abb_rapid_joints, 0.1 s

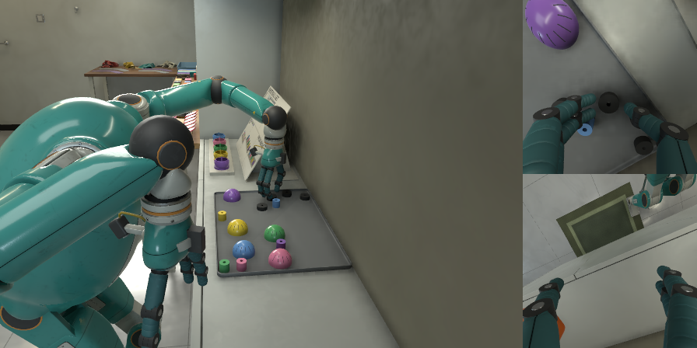R joints -28 81 82 124 -73 115 135, 250 -480 168, 0 0 -100, 36 93 0, 126, tips 0 -75 146, 12 74 147, -12 74 147. L joints 110 66 -81 106 -84 82 111, 500 170 32, -1 0 -100, 68 73 -1, 38, tips 0 28 145, 12 -27 146, -12 -27 146. Torso joints 394. Base. Camera 301 -908 543, 14 91 -38, 99 -14 2
T_ROB_R: MoveAbsJ [-28.4,80.7,81.9,123.8,-72.6,115.1,135.0], vmax, fine, tool0;
T_ROB_R: g_MoveTo 126.1;
T_ROB_R: Set_thumb [0.0,-74.9,145.6];
T_ROB_R: Set_index [11.5,73.7,146.7];
T_ROB_R: Set_middle [-11.5,73.7,146.7];
T_ROB_L: MoveAbsJ [109.7,65.8,-80.9,105.7,-84.1,82.2,110.9], vmax, fine, tool0;
T_ROB_L: g_MoveTo 38.5;
T_ROB_L: Set_thumb [0.0,28.3,145.4];
T_ROB_L: Set_index [11.5,-27.2,146.2];
T_ROB_L: Set_middle [-11.5,-27.4,146.5];
Set_torso [394.0];
Set_base [0.0,0.0,0.0];

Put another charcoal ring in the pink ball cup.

T_ROB_R: Set_index [11.5,73.6,146.8];
T_ROB_R: Set_middle [-11.5,73.6,146.8];
T_ROB_L: MoveAbsJ [108.8,65.8,-81.3,105.7,-85.0,81.4,110.8], vmax, fine, tool0;
T_ROB_L: Set_index [11.5,-27.6,146.2];
T_ROB_L: Set_middle [-11.5,-27.8,146.4];
Set_base [-0.1,0.1,0.0];
